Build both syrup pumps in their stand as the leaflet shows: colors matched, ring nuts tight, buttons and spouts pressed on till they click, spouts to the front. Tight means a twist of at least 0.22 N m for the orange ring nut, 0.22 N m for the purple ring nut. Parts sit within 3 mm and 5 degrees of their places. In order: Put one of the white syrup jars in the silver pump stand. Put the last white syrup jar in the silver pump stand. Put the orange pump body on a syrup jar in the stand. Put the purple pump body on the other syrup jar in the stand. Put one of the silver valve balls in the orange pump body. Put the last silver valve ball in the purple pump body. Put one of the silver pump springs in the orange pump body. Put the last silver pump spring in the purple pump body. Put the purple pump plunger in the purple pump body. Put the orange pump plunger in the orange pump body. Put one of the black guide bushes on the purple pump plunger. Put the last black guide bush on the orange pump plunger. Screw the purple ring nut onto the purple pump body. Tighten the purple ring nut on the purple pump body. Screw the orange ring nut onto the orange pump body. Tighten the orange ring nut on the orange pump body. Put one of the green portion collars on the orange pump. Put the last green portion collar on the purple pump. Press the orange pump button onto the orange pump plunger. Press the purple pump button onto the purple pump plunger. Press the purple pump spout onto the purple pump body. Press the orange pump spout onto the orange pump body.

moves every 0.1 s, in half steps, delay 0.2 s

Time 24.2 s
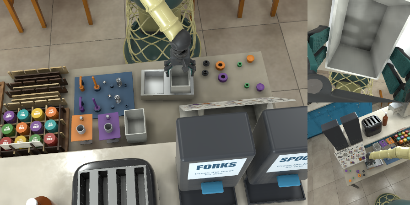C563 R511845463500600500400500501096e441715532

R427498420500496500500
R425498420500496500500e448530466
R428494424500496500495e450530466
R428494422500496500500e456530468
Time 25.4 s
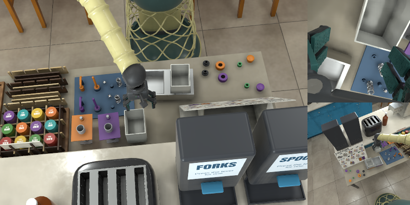C563 R466839416500600501400500491094e414734514

R490500488
hold
hold
hold
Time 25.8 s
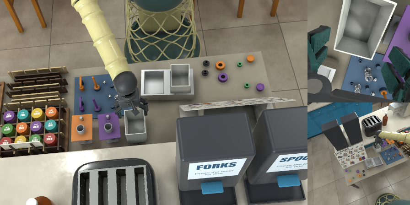C563 R461838411500600500400500491094e413736512

R502534502e496516490
R506570502500502500500e500528480
R504574500e504526478
R502552500e502518484
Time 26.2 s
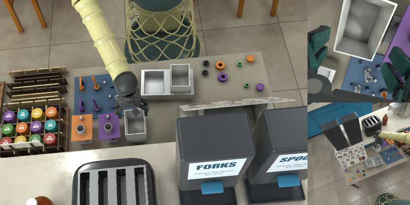C563 R462843411500600500400500491094e413739510

R502524502
hold
R500500500
R500500500500500500482
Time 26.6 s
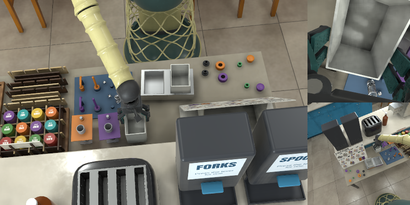C563 R462853411500600500400500491094e414742508

hold
hold
hold
hold
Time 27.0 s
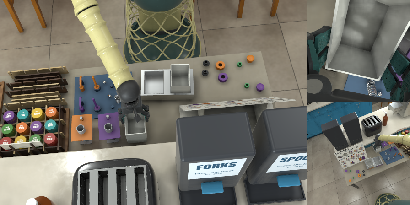C563 R462853411500600500400500491085e414742508

hold
R504474514
R510448530
R520434552500502500500
R526436570500504500500
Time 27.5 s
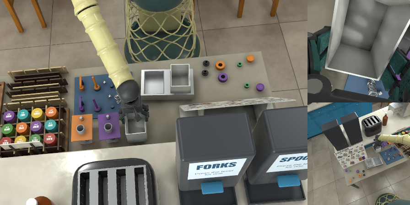C563 R463850413500600500400500491084e413738511

R528446578500504500500e496442556
R531456584500504500500e496448554
R533476588502504500500
R535490592502504500500
